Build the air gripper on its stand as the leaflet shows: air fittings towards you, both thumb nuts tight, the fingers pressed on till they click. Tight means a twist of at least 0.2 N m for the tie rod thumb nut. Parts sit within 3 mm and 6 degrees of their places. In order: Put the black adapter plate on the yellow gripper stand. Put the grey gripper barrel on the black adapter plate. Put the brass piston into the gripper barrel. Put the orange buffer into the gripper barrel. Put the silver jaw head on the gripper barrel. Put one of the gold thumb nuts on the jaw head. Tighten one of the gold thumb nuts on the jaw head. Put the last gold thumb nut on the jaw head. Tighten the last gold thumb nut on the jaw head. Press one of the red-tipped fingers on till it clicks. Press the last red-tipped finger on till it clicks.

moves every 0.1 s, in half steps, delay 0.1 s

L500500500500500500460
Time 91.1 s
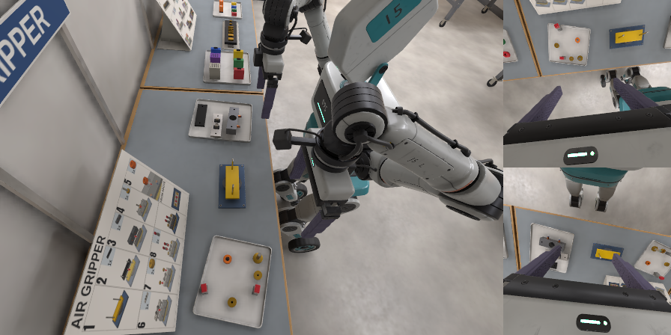C556 R523628402500600500508500400128e554575469 L540617308500600500492500600128e608582301

R495512515500510500500 L505504487517500506460
R486528538500526500500 L513508464546498514460
R476546559500542500500 L514516443570498523500
R470562578500556500500e505500568 L509526435584496533460
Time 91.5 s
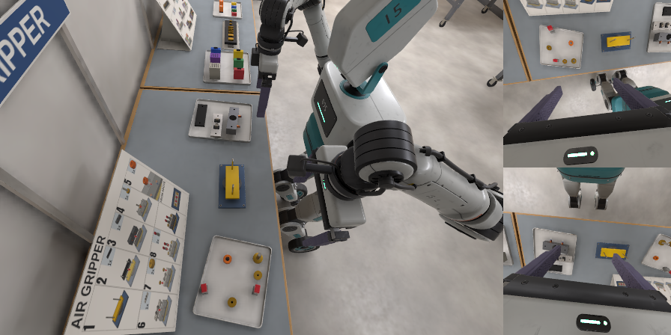C556 R521633408500600500495500400128e554575473 L542618303492597523492477597116e611588294

R467566584500558500500e509500563 L497534444584496533460
R473556575500552500500 L488538457575498527460
R475552570500548500460e494518553 L481538465568498525460
R472556573500550500460e488526557 L465546479566502522500
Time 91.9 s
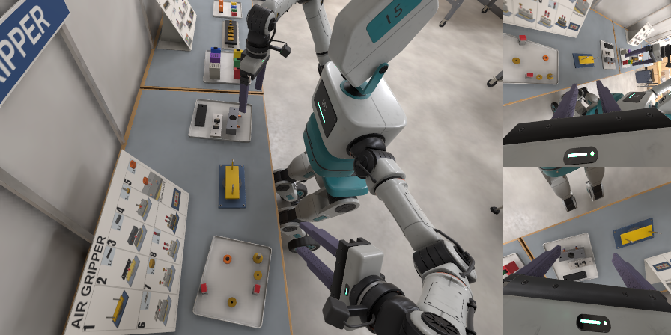C556 R515646424500600499455499411128e555575487 L541625291471562573502424565036e614621278

R470562578501554498460e484534562 L448554492571504521500e468604495
R470562578502556501460e482540566 L440552508562506516500e450606503
R473560575502552501464e484542562 L438540531546512513500e428598512
R473556573500550500500e487546559 L438530548534516506500
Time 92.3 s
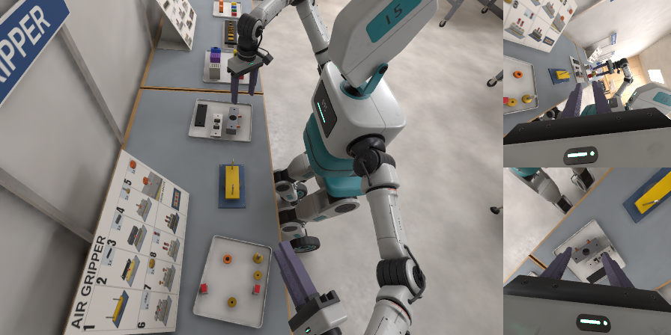C556 R508659441500600500423500436065e552583501 L530636291468516593517404522026e606646276

R471562581500556500500e488558564 L438524567523520502500
R467570586500562500500e488570568 L438516582513524500500
R465574590500564500500e494568564 L448510596501528498500
R466572588502562501500e499564555 L463506603487530495500
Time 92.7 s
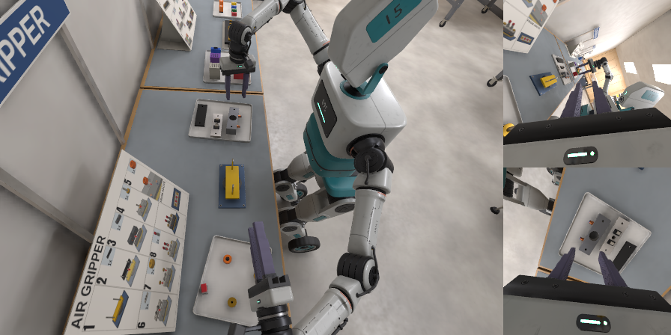C556 R501674459500600499403500475058e549596515 L516641306485500599521402504026e587660282

R472564577502554501500e501562545 L482508608470530494500
R478552562502544501500e502548535 L500514606455530494500e453472513
R485536541502524501500 L523528589434528495500e476438496
R493522521 L543544562413526498500e497412484
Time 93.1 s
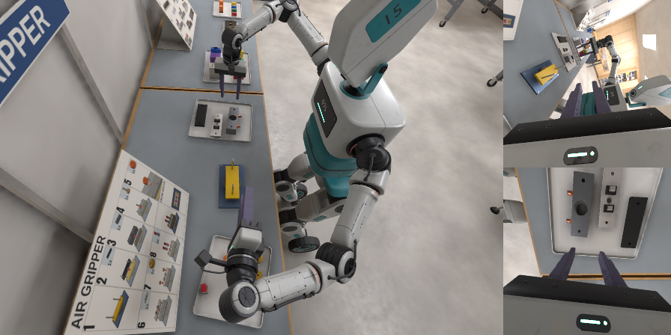C556 R495687474500600500401500513058e549609526 L513643330510527596519405525026e573658287

R497510508 L557562512405518504500e527408473
R499502504499500502500e500502500 L563572467403510510500e550418469
L562576429407502517500e566440471
L555574412413500522500e576464472
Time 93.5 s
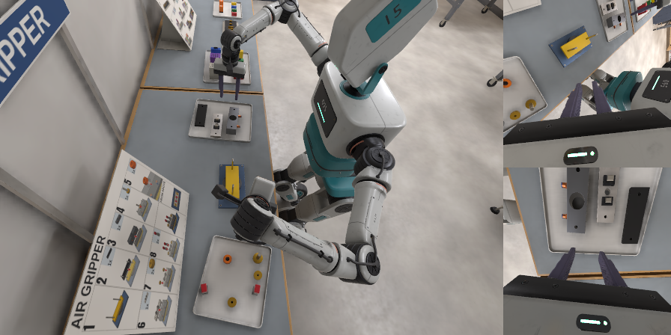C556 R495689476500600500401500514058e549610527 L526657331517584552528445579026e577639283

R501500498 L543584418429498521500e572490477
L530592434447498517500e566508481
L520576456466500513500
L511550476480500508500
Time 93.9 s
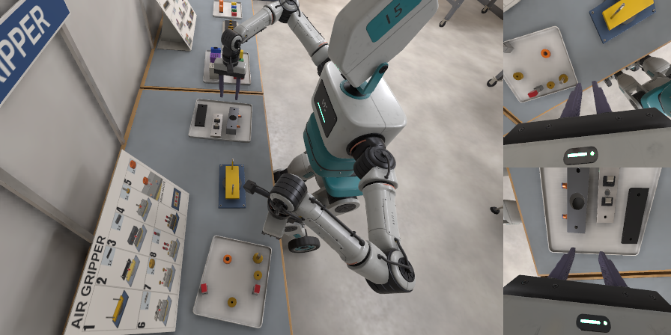C556 R495689476500600500401500514058e549610527 L534676315503600506531493595026e593636278

L503524491492500504500
hold
L500500500500500500500
hold
B501500501
B510500508
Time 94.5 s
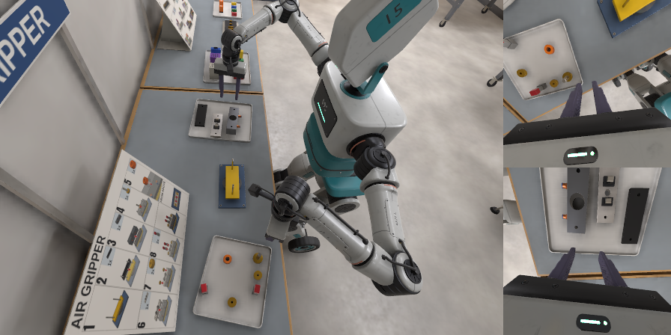C556 R495689476500600500401500514058e549610527 L535680312500600500531500595026e597637277

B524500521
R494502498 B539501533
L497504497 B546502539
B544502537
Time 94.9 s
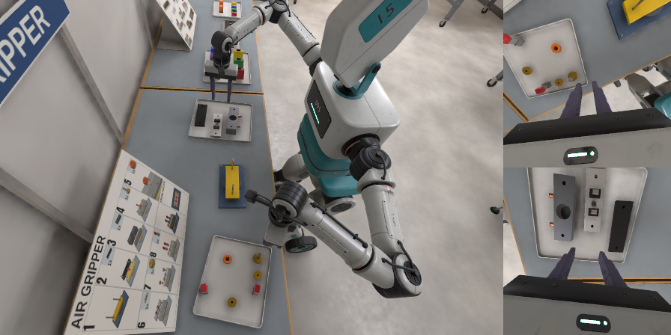C556 R482689468499600500400499508058e534610522 L532680307500600500526500597026e596637275

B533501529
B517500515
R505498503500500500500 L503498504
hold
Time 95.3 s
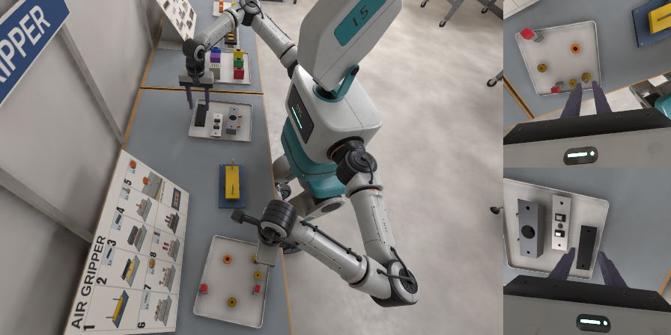C556 R462689454500600500400500499058e509610512 L526681298500600501517499598026e593637272

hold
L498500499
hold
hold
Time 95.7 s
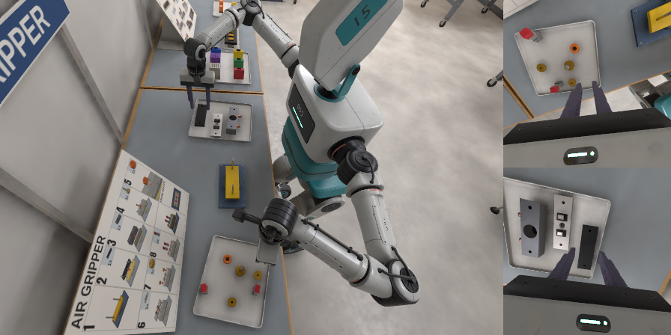C556 R464689455500600500400500499058e510610513 L527680299500600500518500598026e593637272

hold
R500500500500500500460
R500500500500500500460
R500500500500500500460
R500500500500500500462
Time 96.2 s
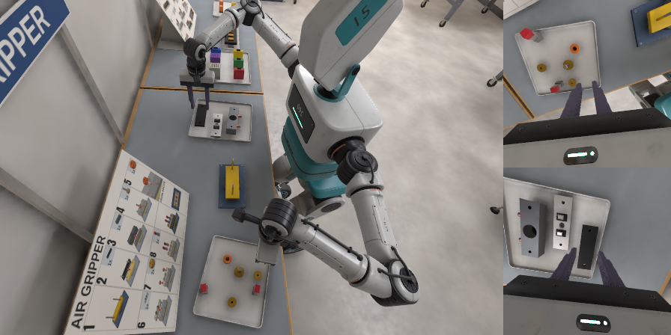C556 R464689455500600500400500499041e510610513 L527680298500600500518500598026e593637272

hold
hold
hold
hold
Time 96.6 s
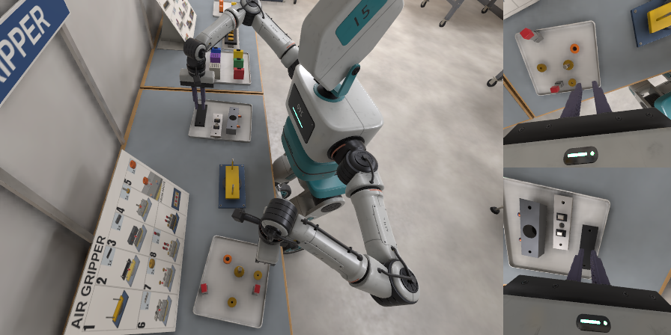C556 R464689455500600500400500499014e510610513 L527680298500600500518500598026e593637272

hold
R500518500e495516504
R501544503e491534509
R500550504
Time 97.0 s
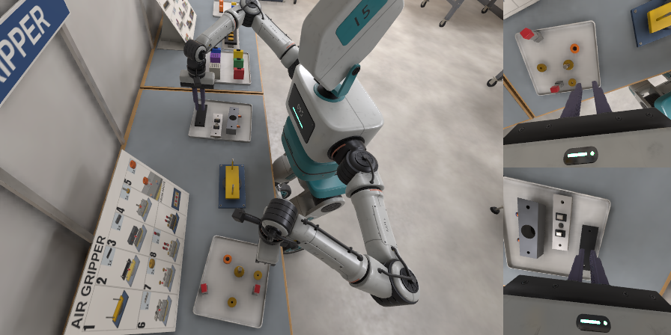C556 R464692455500600500400500499014e510611513 L527680298500600500517500598026e593637272

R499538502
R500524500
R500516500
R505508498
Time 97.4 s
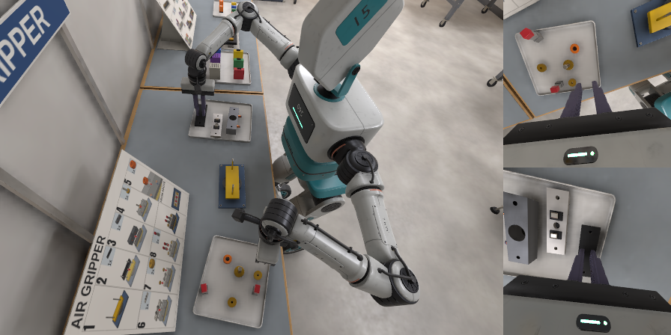C556 R464699455500600500400500499014e508616513 L527680298500600500518500598026e593637272

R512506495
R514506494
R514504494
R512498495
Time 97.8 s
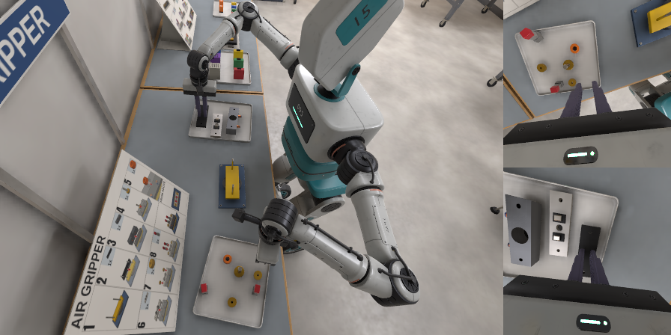C556 R466699454500600500400500499014e509616514 L527680298500600500518500598026e593637272

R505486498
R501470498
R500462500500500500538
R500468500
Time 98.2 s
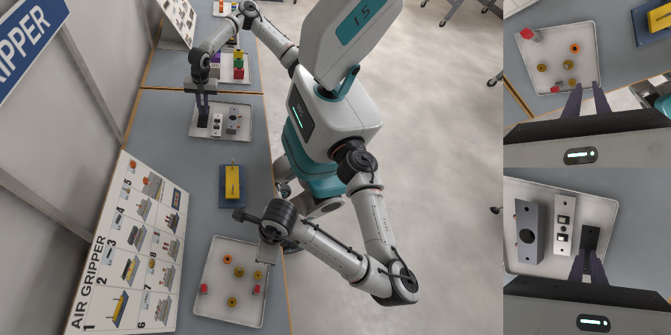C556 R467695453500600500400500499014e509615514 L527680298500600500517500598026e593637272

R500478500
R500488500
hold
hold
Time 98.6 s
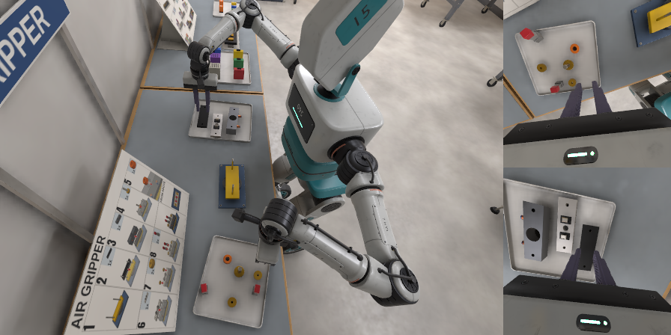C556 R467691454500600500400500499042e510613514 L527680298500600500517500598026e593637272

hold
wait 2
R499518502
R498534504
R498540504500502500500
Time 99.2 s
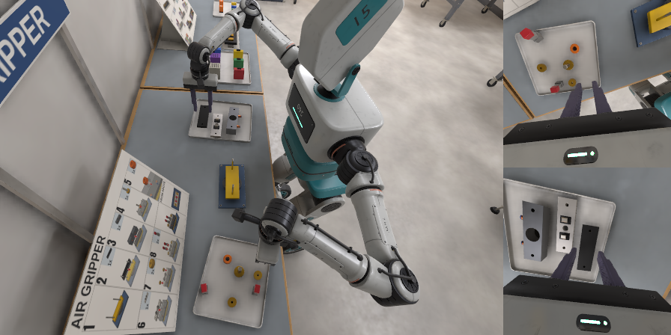C556 R467692454500600500400500499052e510614514 L527680298500600500518500598026e593637272

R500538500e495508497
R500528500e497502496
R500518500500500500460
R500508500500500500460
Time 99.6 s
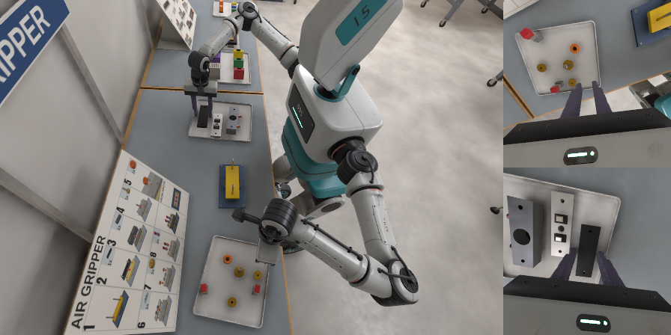C556 R467700454500600500400500500052e509616514 L527680298500600500518500598026e593637272

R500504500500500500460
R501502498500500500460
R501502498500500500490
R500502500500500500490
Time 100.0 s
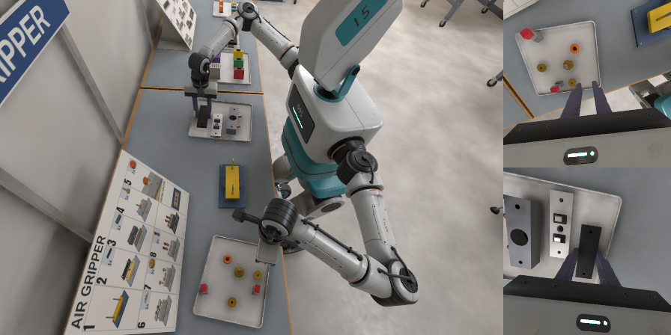C556 R467701454500600500400500500043e508616514 L527680298500600500517500598026e593637272

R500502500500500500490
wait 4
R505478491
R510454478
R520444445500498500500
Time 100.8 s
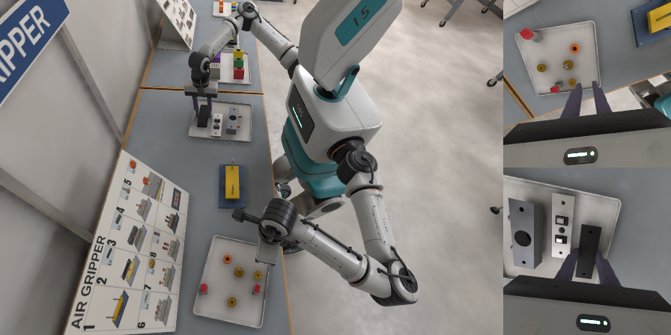C556 R467698452500600500400500500043e509616513 L527680299500600500518500598026e593637272

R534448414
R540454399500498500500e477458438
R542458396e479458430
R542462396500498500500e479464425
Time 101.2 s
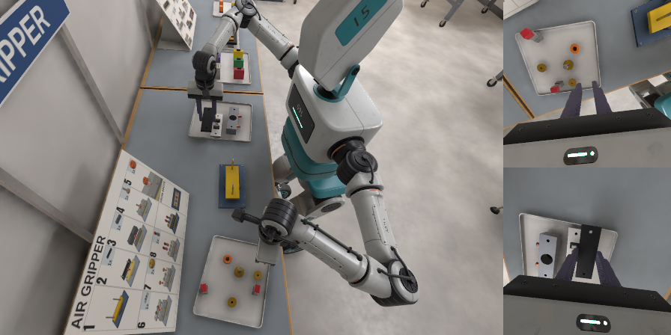C556 R475687434500600501400500499043e505608504 L527680298500600500517500598026e593637272

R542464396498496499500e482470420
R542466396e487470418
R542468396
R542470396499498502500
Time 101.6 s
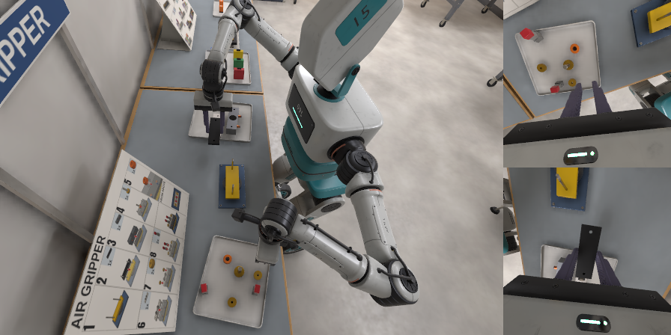C556 R484680411500600501400500497043e501601486 L527680298500600500517500598026e593637272

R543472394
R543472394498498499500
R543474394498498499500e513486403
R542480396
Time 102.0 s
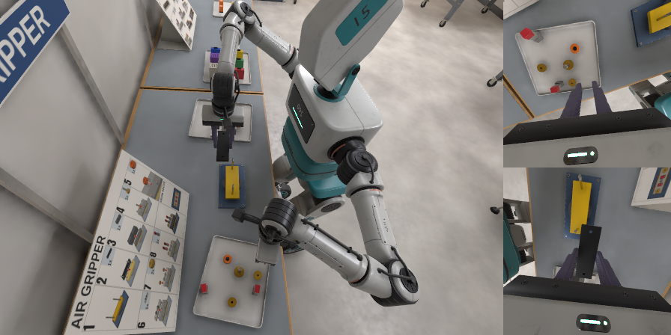C556 R494673388500600501400500496043e501597464 L527680298500600500517500598026e593637272

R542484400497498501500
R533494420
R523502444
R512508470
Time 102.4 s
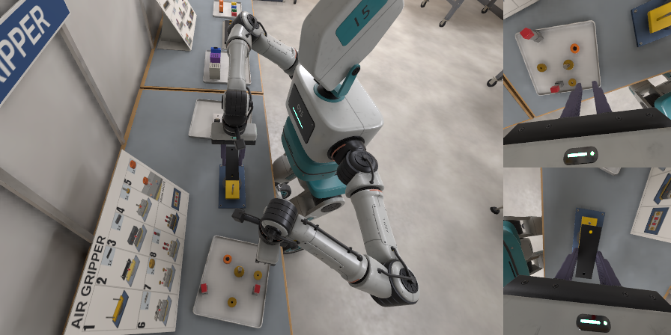C556 R503671369500600500400500495043e505596444 L527680298500600500517500598026e593637272

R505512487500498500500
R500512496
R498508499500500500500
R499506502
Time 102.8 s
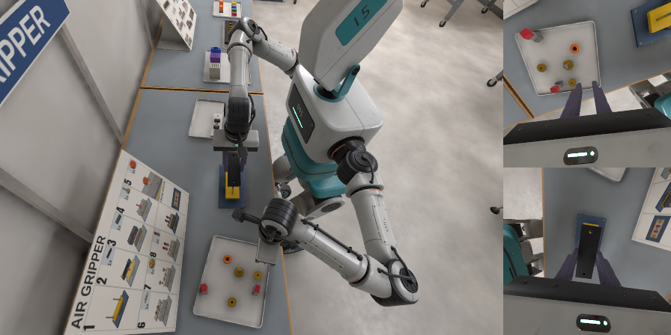C556 R504673365500600500400500494043e506598440 L527680298500600500518500598026e593637272

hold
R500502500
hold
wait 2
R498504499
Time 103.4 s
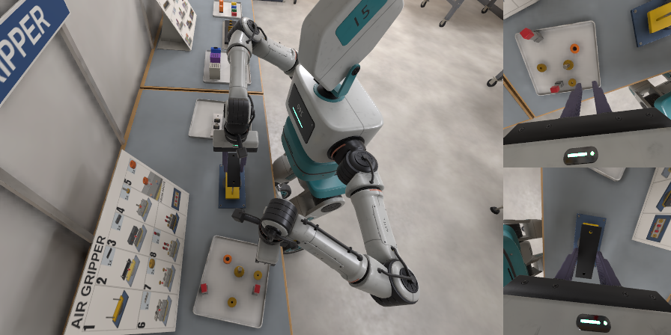C556 R504674366500600500400500494043e506598440 L527680298500600500517500598026e593637272

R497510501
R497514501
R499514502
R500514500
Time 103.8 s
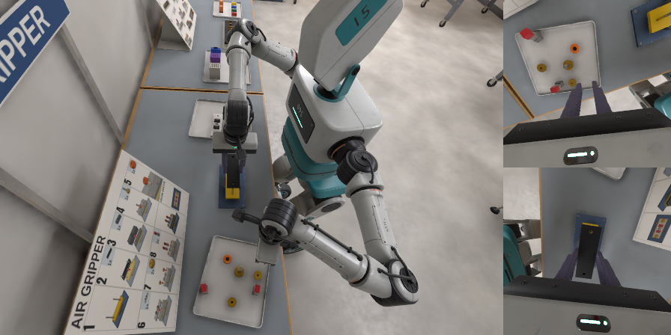C556 R503676366500600500400500494043e505599440 L527680298500600500517500598026e593637272

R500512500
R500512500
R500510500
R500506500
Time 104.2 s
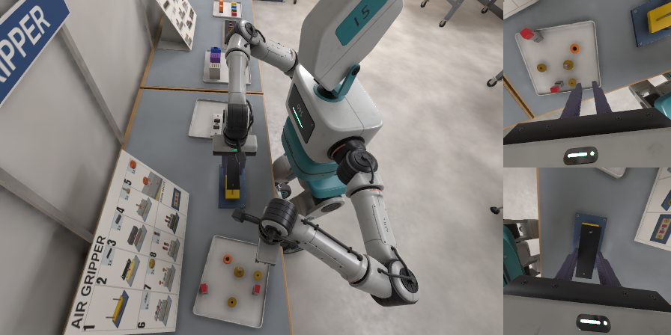C556 R503679366500600500400500494043e505600440 L527680298500600500517500598026e593637272

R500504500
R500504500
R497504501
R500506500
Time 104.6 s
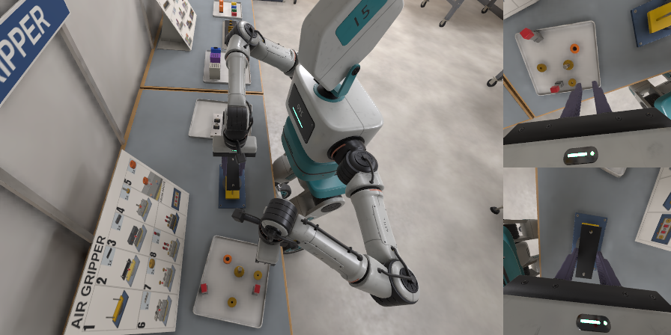C556 R503680366500600500400500494043e504601440 L527680298500600500517500598026e593637272

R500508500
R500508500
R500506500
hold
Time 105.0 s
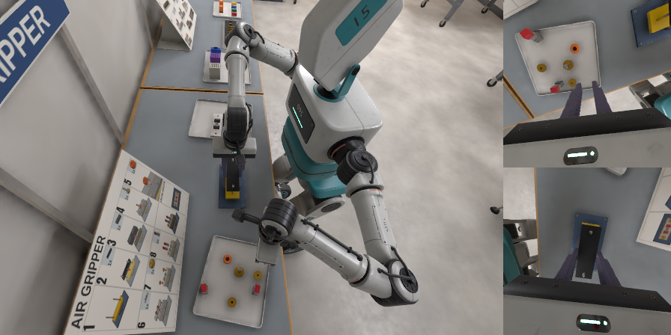C556 R503682366500600500400500494043e504601440 L527680298500600500518500598026e593637272

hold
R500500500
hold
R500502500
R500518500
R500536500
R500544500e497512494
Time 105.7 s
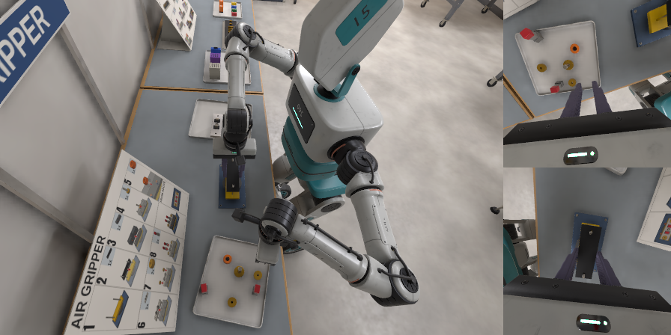C556 R503684366500600500400500494043e504602439 L527680299500600500518500598026e593637272

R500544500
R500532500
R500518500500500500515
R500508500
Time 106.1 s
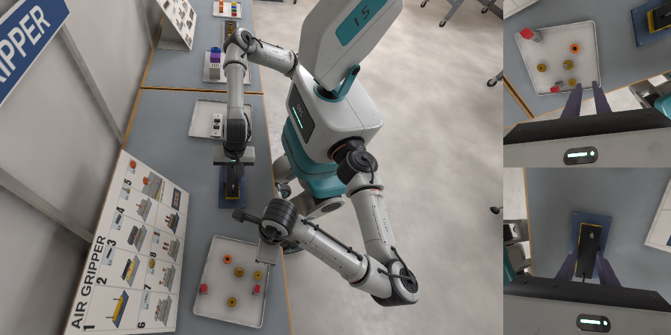C556 R503693366500600500400500494043e503605438 L527680298500600500517500598026e593637272

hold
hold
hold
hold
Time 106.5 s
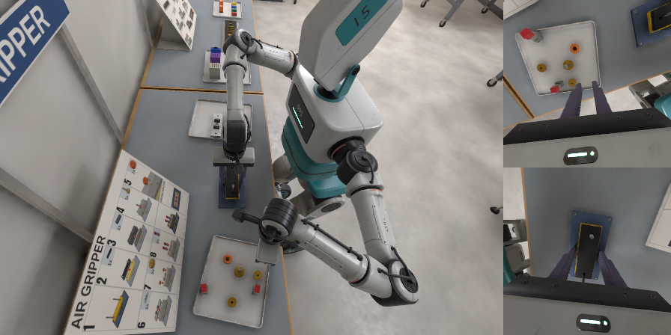C556 R503694366500600500400500494058e503606438 L527680298500600500517500598026e593637272

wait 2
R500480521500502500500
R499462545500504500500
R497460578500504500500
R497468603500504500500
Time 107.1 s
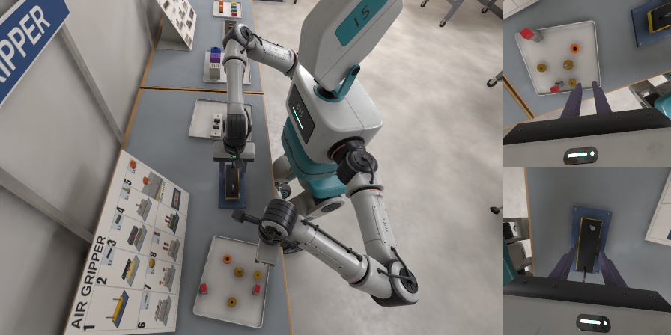C556 R503690370500600500400500496058e502603443 L527680298500600500518500598026e593637272

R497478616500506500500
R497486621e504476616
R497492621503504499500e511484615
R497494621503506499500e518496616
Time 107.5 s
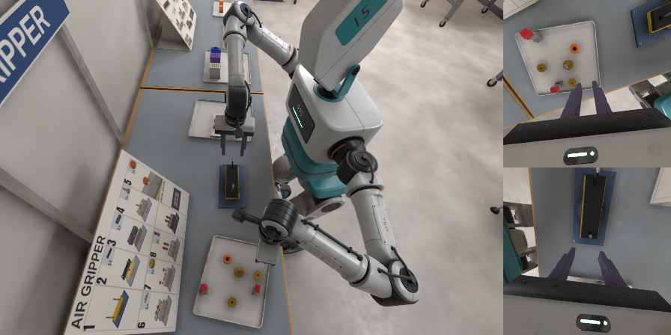C556 R502685394499600499400499499058e501596467 L527680299500600501517500598026e593637272

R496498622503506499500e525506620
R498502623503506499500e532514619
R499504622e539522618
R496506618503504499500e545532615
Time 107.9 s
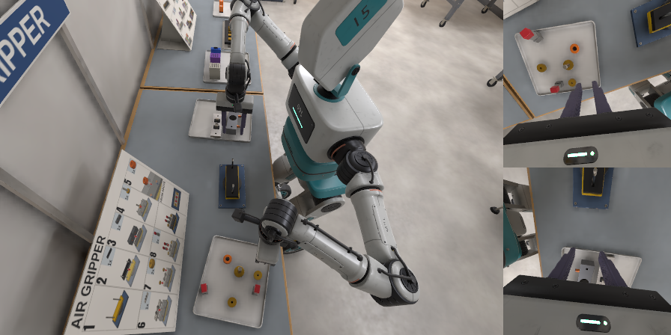C556 R501684421499600499400500504058e506597494 L527680299500600501518500598026e593637272

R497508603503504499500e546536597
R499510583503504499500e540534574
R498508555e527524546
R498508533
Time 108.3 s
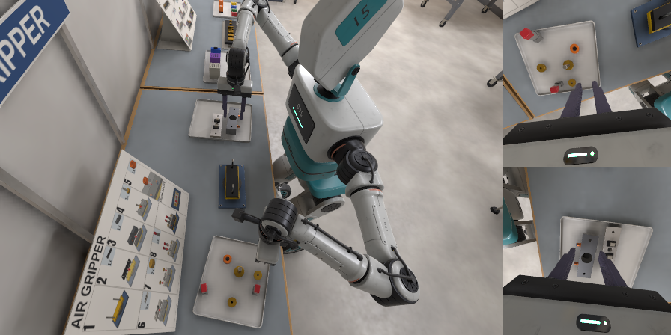C556 R501685443500600499400500506058e516605516 L527680299500600500518500598026e593637272

R499506515
hold
hold
hold
